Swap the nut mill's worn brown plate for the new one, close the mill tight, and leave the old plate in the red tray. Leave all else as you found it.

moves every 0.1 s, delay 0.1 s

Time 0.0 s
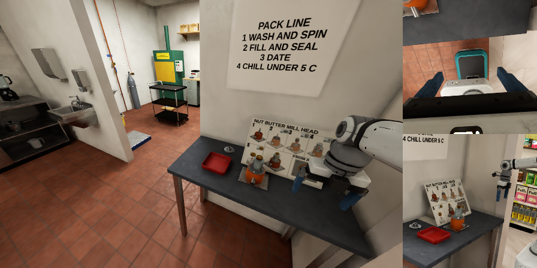C531 R590591310500600500588500453110e546517230

hold
R499500504
R499501511500500500494
R497501519
R495501525500500500494
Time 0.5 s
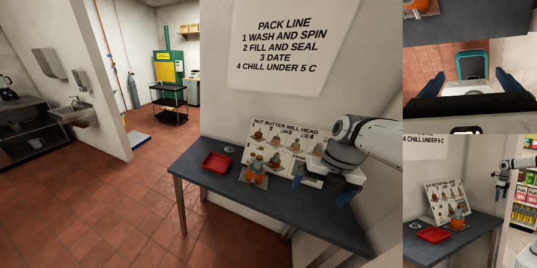C531 R589592313500600500588500453104e547517232

R493501531
R492501538500500500495
R491501543
R492501544501500500494
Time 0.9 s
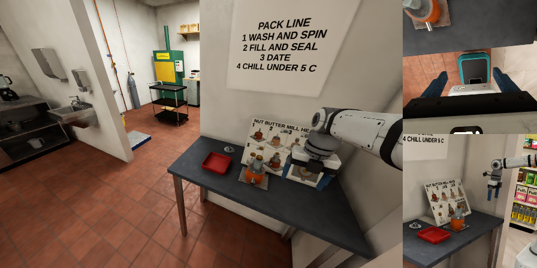C531 R586592328500600499588499453093e552517242

R494502543
R495502543501500500495
R494502543
R494502542500500500494
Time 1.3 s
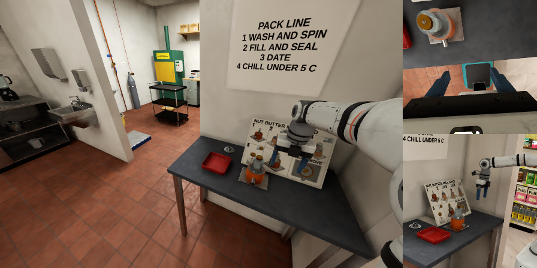C531 R583593347500600500588499453082e556519257

R493502543
R493503545501500501496
R494503541
R496502534
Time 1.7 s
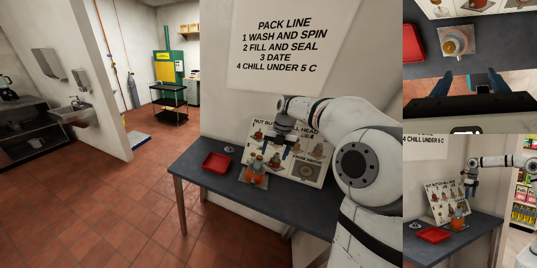C531 R581594366500600500588500453072e559525274

R496500526
R497500519
R498500511
R499500504500500500497
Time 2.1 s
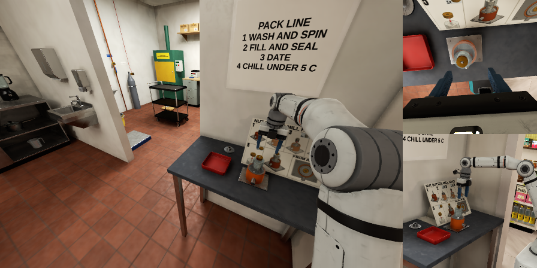C531 R579594376500600500588500453072e560530285

R500499501500500500497
hold
hold
R500500499
hold
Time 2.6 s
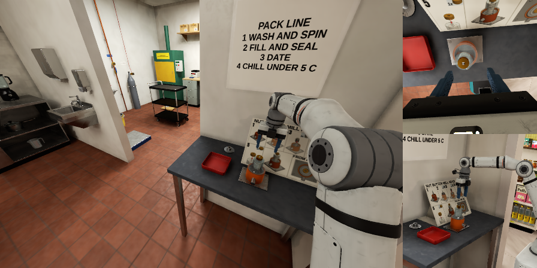C531 R579594377500600500588500453069e560531286

hold
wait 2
R499500498 B501500500
R498500497 B503500500
R498500496 B505500500
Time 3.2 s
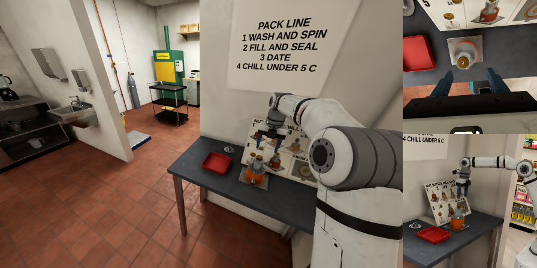C531 R579594376500600500588500453069e560531286

R497500495 B506500500
R497499494 B507500500
R496499492 B508500500
R496500491 B510500500
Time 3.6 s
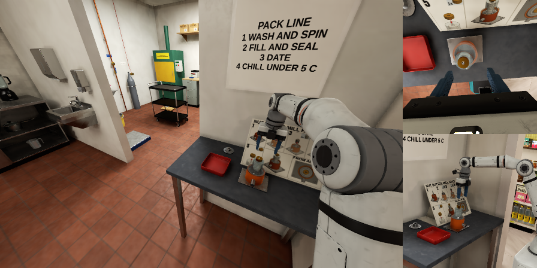C531 R578594374500600500588500453069e559529283

R495500490 B511500500
R494500490 B512500500
R494499489 B513500500
R494500488 B514500500
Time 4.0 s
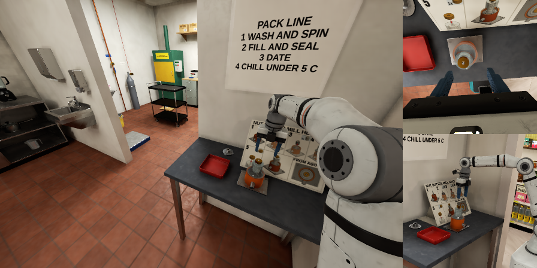C531 R575594370500600500588500453069e558527279

R494500487 B515500500
R493499486 B516500500
R492499486 B516500500
R492500486 B516500500
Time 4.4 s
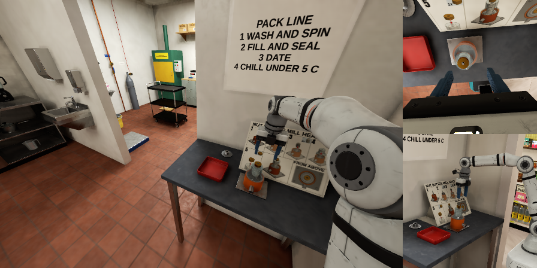C531 R572594364500600500588500453069e556524273

R492500486 B516500500
R493500486 B517500499
R493499485 B517500499
R493500485 B517500499
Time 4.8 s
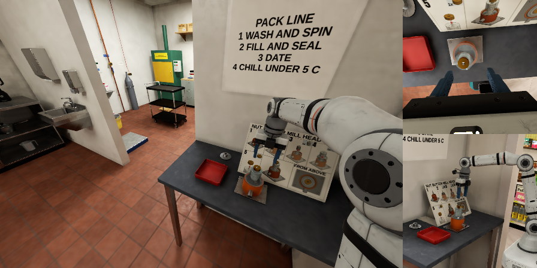C531 R569594358500600500588500453069e554522267

R493500485 B516500499
R493500486 B516500499
R493499487 B516500499
R493500488 B515500499
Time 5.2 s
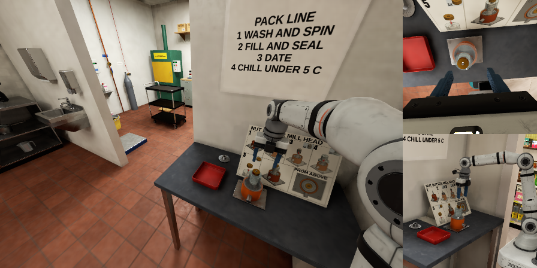C531 R566594352500600500588500453069e553520261

R494500488 B514500499
R494499488 B513500499
R495499489 B512500499
R495500490 B511500499
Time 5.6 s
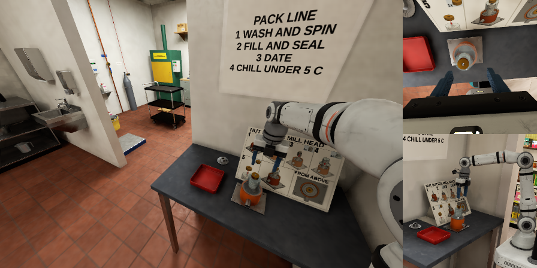C531 R563594347500600500588500453069e552519256

R495500491 B510500499
R496500492 B509500499
R497499494 B508500499
R497499495 B506500499
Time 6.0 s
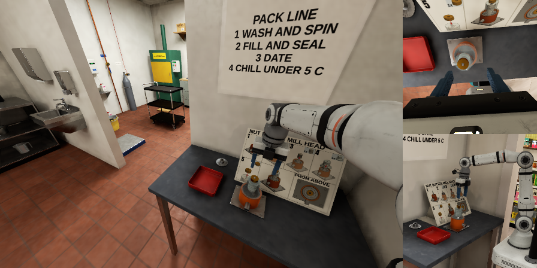C531 R561594343500600500588500453069e551518252

R498500496 B504500499
R498500497 B503500499
hold
hold
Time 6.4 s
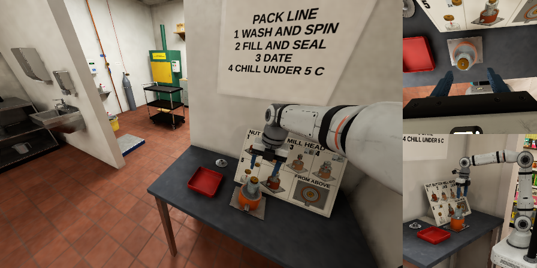C531 R561594342500600500588500453069e551518251

R500499499
hold
hold
hold
R500500500500502500500 B500500500
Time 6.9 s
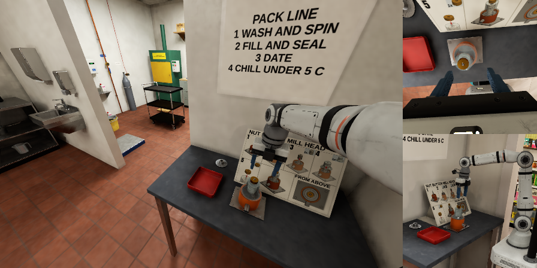C531 R561594342500600500588500453069e551518251

R500501501500505500500
R500502501500507500500
R499503502500509500500
R499503502500512500500
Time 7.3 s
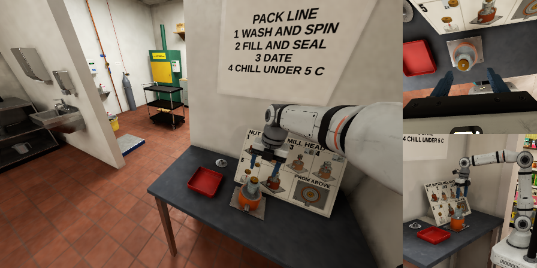C531 R561595342500600500584500446069e551518251

R499503502500513500500
R499504502500514500500
R499505501500514500497
R499504501500514500500
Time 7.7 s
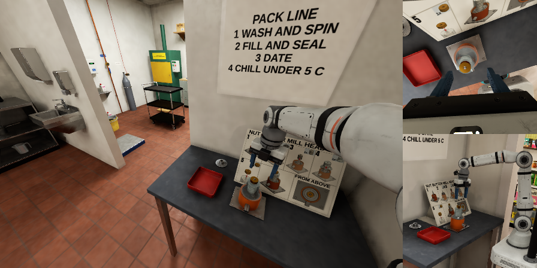C531 R560596343500600500572500430069e551518252

R499504501500514500500
R499504501500515500500
R499505502500515500500
R499505502500514500500
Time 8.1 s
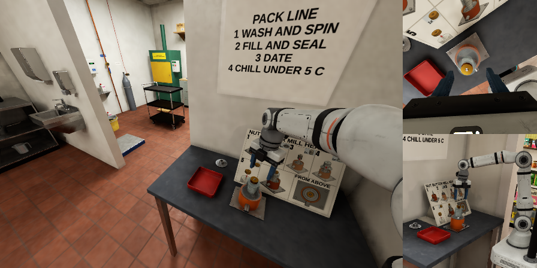C531 R560598343500600500555500416066e551518253

R499504502500514500500
R499504501500514500497
R499504500500514500500
R498504501500514500500
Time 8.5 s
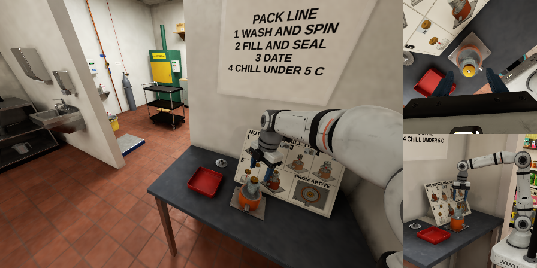C531 R559600344500600500536500407066e551519254

R498503502500514500500
R499503502500514500500
R500503502501514500500
R499504502501514500500
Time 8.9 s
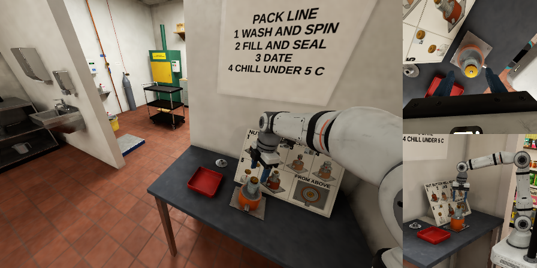C531 R559602345500600500515500401063e551519255

R499504502500514500497
R499504501500512500500
R500503501500510500500
R500502500500508500500
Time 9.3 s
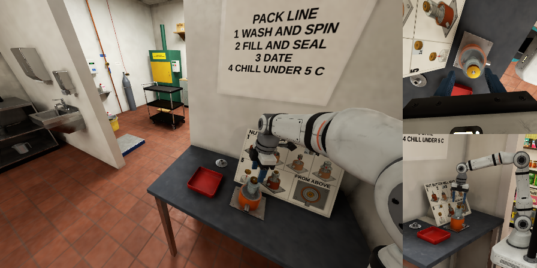C531 R558604346500600500496500400060e551519256

R500501501500506500500
R499501500
hold
R500500500
